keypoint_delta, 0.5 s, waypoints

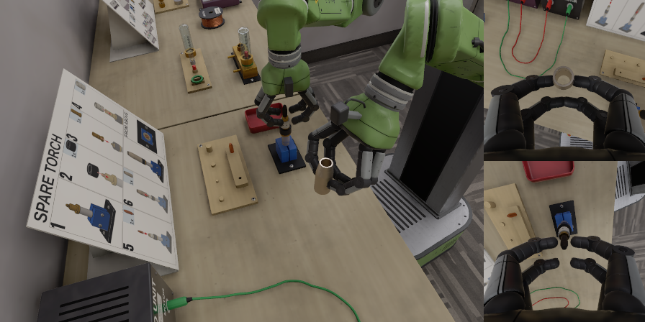R 37 496 541, 0 100 1, 100 0 7, 17, tips 18 -16 131, 18 17 131, -18 16 130, -18 -16 130. L 88 445 330, -49 83 -27, -48 1 88, 20, tips 19 17 131, 18 -20 131, -18 -5 131, -18 5 131. Base. Camera 640, -9 75 65, 99 12 0

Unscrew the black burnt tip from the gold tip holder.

R483500510518499540482499461t500500500i500500500m500500500r500500500 L500500500507500487492500513t500492495i506512494m500512493r500488493 B500500500
